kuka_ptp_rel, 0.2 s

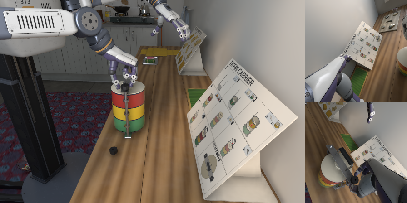R joints 88 42 -92 108 -104 52 -160, 541 -69 214, 0 0 -100, 65 76 0, 17, tips 17 24 124, 15 67 125, 6 45 69, -10 42 62, -22 40 56. L joints 109 57 -102 108 79 -60 39, 578 221 312, 0 0 -100, -96 30 0, 96, tips 15 35 108, 21 -128 108, 4 -128 109, -12 -129 106, -31 -124 85. Torso joints 739. Base. Camera 867 -586 473, -35 81 -47, 91 41 1

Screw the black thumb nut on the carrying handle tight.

R: GRIP(13.5)
R: SET_thumb({thumb_x -11.6, thumb_y 4.2, thumb_z -0.2})
R: SET_index({index_x 10.9, index_y -4.1, index_z 0.0})
